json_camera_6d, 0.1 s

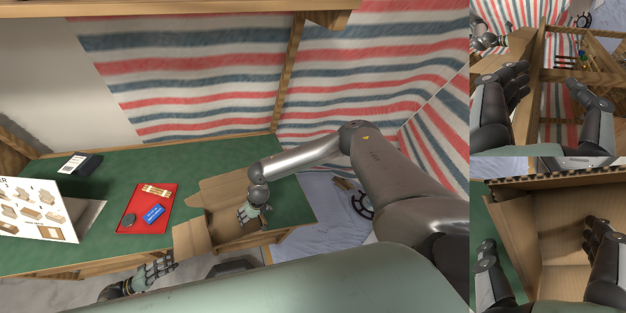R 87 272 720, 3 64 77, -95 27 -18, 126, tips 0 -90 137, 23 63 148, 0 63 148, -23 65 146. L -266 460 663, 90 -33 27, 0 65 76, 55, tips 0 37 145, 23 -36 147, 0 -35 147, -23 -36 147. Base. Head -10 50. Camera 1489, 0 -64 -77
{"right": {"position": [0.087, 0.272, 0.720], "rotation": [0.321, 0.725, -0.610, -0.946, 0.266, -0.183], "gripper": 0.126, "thumb": [0.000, -0.090, 0.137], "index": [0.023, 0.063, 0.148], "middle": [0.000, 0.063, 0.148], "ring": [-0.023, 0.065, 0.146]}, "left": {"position": [-0.266, 0.460, 0.663], "rotation": [0.428, 0.690, -0.584, 0.003, 0.645, 0.764], "gripper": 0.055, "thumb": [0.000, 0.037, 0.145], "index": [0.023, -0.036, 0.147], "middle": [0.000, -0.035, 0.147], "ring": [-0.023, -0.036, 0.147]}, "base": [0.000, 0.000, 0.000], "head": [-0.173, 0.873]}

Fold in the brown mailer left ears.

{"right": {"position": [0.090, 0.276, 0.725], "rotation": [0.320, 0.726, -0.608, -0.945, 0.286, -0.156], "gripper": 0.120, "thumb": [0.000, -0.090, 0.136], "index": [0.023, 0.058, 0.150], "middle": [0.000, 0.058, 0.150], "ring": [-0.023, 0.065, 0.146]}, "left": {"position": [-0.239, 0.458, 0.681], "rotation": [0.431, 0.691, -0.580, 0.000, 0.643, 0.766], "gripper": 0.055, "thumb": [0.000, 0.037, 0.145], "index": [0.023, -0.036, 0.147], "middle": [0.000, -0.036, 0.147], "ring": [-0.023, -0.035, 0.147]}, "base": [0.000, 0.000, 0.000], "head": [-0.174, 0.873]}
